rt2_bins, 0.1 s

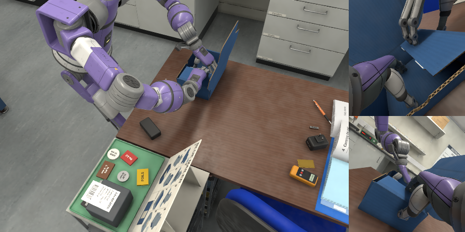R 435 73 819, 0 52 -86, 0 86 52, 62, tips 15 7 124, 21 83 125, 4 85 126, -13 83 121. L 417 191 756, 2 -1 -100, -99 17 -2, 90, tips 15 7 124, 21 -98 126, 4 -98 125, -13 -99 122. Base. Camera 768 -765 1771, -29 52 -80, 90 44 -4

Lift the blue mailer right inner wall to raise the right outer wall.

0 128 128 127 122 128 128 136 129 131 128 128 128 128 128 129 128 128 127 128 128 128 128 128 128 128 24 128 128 128 128 128 128 128 128 128 128 128 128 128 128 128
